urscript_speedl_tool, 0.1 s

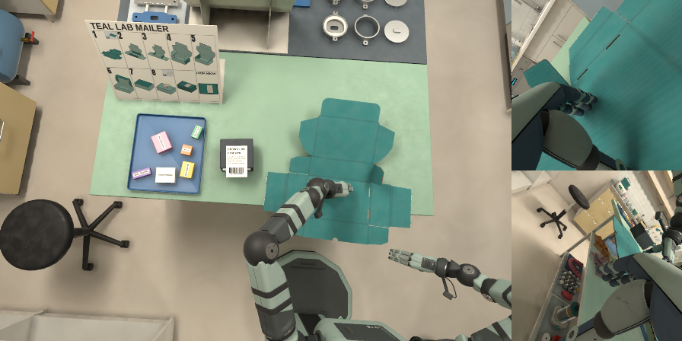R 560 1122 -135, -25 97 8, -93 -26 28, 81, tips 12 -10 103, 18 89 104, 3 90 105, -10 90 102. L 312 1092 108, 4 100 2, -99 4 -10, 81, tips 12 11 103, 18 -89 104, 4 -89 105, -10 -90 102. Base. Camera 1964, 1 98 18, 100 -1 0

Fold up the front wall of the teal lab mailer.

speedl(in_tool([0.090, 0.176, 0.139, -0.86, -0.18, 0.37]), a=5) # right
rq_move(0) # right
set_thumb([0.000, 0.000, 0.000]) # right
set_index([0.000, 0.000, 0.000]) # right
set_middle([0.000, 0.000, 0.000]) # right
set_ring([0.000, 0.000, 0.000]) # right
speedl(in_tool([0.000, 0.000, 0.000, 0.00, 0.00, 0.00]), a=5) # left
rq_move(0) # left
set_thumb([0.008, -0.010, 0.000]) # left
set_index([0.000, 0.000, 0.000]) # left
set_middle([0.000, 0.000, 0.000]) # left
set_ring([0.000, 0.000, 0.000]) # left
set_base([0.000, 0.000, 0.00])
